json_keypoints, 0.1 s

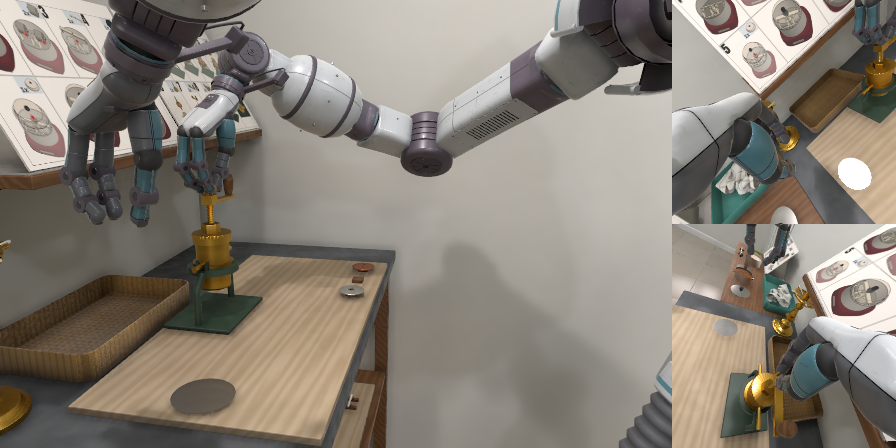R 728 -300 271, -1 -1 -100, 59 81 -1, 2, tips 22 48 152, 29 68 154, 6 72 154. L 738 65 304, 0 0 -100, -89 46 0, 30, tips 21 -32 153, 30 -83 155, 5 -83 154. Base. Camera 476 667 433, 2 -97 -24, -100 -2 0
{"right": {"points": [729.2, -298.8, 390.8, 721.7, -308.5, 270.9, 734.6, -291.0, 270.7], "thumb": [22.1, 47.7, 152.1], "index": [28.8, 68.2, 153.9], "middle": [5.6, 71.5, 154.4]}, "left": {"points": [737.2, 65.4, 423.8, 715.2, 76.5, 303.7, 759.9, 53.4, 303.9], "thumb": [21.2, -32.3, 153.3], "index": [29.8, -83.1, 154.7], "middle": [5.3, -83.2, 154.3]}, "base": [0.0, 0.0, 0.000]}

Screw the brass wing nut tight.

{"right": {"points": [729.4, -299.8, 389.8, 721.5, -305.8, 269.8, 737.1, -293.3, 269.8], "thumb": [24.3, 70.9, 142.4], "index": [29.1, 52.6, 147.3], "middle": [6.4, 61.7, 150.0]}, "left": {"points": [737.6, 65.0, 423.8, 715.7, 76.2, 303.7, 760.3, 53.1, 303.9], "thumb": [21.3, -32.2, 153.3], "index": [29.8, -82.8, 154.9], "middle": [5.4, -82.7, 154.2]}, "base": [0.1, 0.1, 0.000]}
